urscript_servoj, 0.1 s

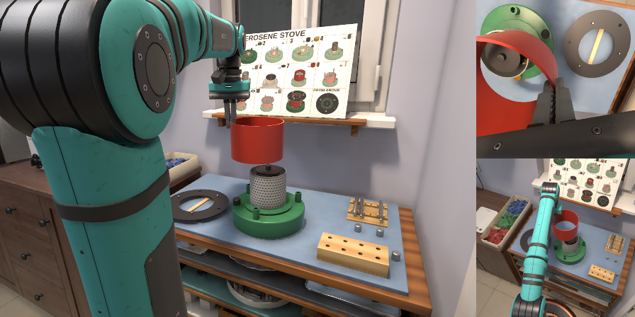R joints -29 -9 95 0 93 -5, 500 240 306, 0 1 -100, -55 84 1, 3. Camera -87 -268 449, 73 61 -31, 63 -78 -3
servoj([-0.4975, -0.1533, 1.6660, 0.0068, 1.6248, -0.0820])
rq_move(248)

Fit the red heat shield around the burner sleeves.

servoj([-0.4338, -0.1794, 1.7629, -0.0023, 1.5536, 0.0373])
rq_move(255)
